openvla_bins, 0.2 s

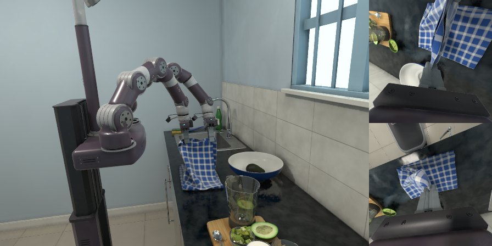R 14 100 1276, 14 96 24, 1 -24 97, 4. L 153 97 1285, 11 97 -21, -10 22 97, 4. Camera 1513, -6 -97 -24

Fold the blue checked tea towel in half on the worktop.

129 135 138 129 132 128 0 129 134 139 128 128 128 0
